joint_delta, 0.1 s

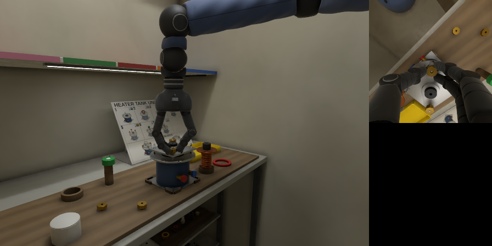R joints 104 29 -112 93 -75 11 108, 831 -156 157, 0 0 -100, 72 70 0, 15, tips 0 -19 176, 15 18 178, -15 18 178. Torso joints 723. Base. Camera 369 310 344, 66 -73 -17, -74 -67 1

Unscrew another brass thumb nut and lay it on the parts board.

R518493471501524516258485t500518493i500488496m500488496
